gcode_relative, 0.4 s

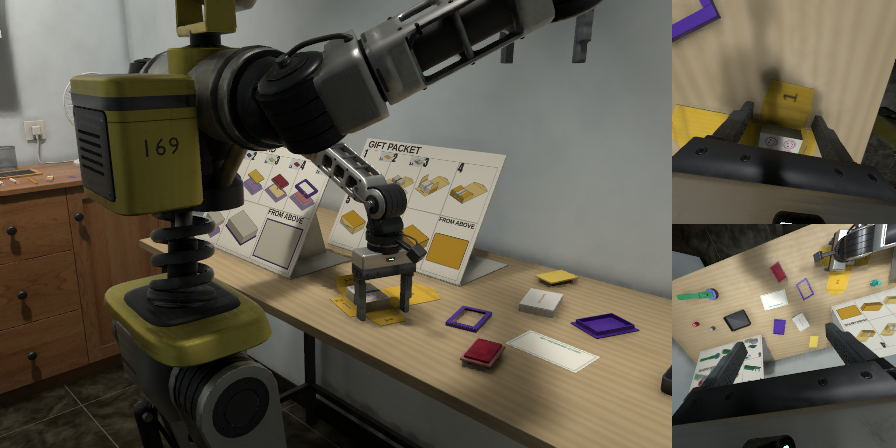R 463 -244 470, 0 0 -100, 0 100 0, 110. L 360 -20 12, 0 0 -100, -97 25 0, 82. Base. Camera -330 -755 461, 60 76 -27, 78 -62 -1

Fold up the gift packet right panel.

T2 G91 G1 X-0.1 Y0.1 Z-2.0 A-0.1 B-0.2 C0.0 S78.8
